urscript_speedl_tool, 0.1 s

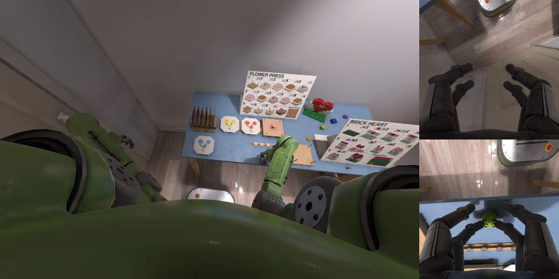R 364 856 249, 0 100 0, -99 0 14, 47, tips 18 -32 147, 18 31 147, -18 18 145, -18 -17 145. L -443 675 247, 0 100 -1, -54 0 -84, 58, tips 19 37 146, 18 -37 147, -18 -37 147, -18 37 146. Base. Camera 1666, 0 91 42, 100 0 0

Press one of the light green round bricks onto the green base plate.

speedl(in_tool([-0.012, -0.009, -0.110, 0.00, 0.00, 0.00]), a=5) # right
rq_move(159) # right
set_thumb([0.000, 0.000, 0.000]) # right
set_index([0.000, 0.000, 0.000]) # right
set_middle([0.000, 0.000, 0.000]) # right
set_ring([0.000, 0.000, 0.000]) # right
speedl(in_tool([0.000, 0.000, 0.000, 0.00, 0.00, 0.00]), a=5) # left
rq_move(139) # left
set_thumb([0.000, 0.000, 0.000]) # left
set_index([0.000, 0.000, 0.000]) # left
set_middle([0.000, 0.000, 0.000]) # left
set_ring([0.000, 0.000, 0.000]) # left
set_base([0.000, 0.000, 0.00])
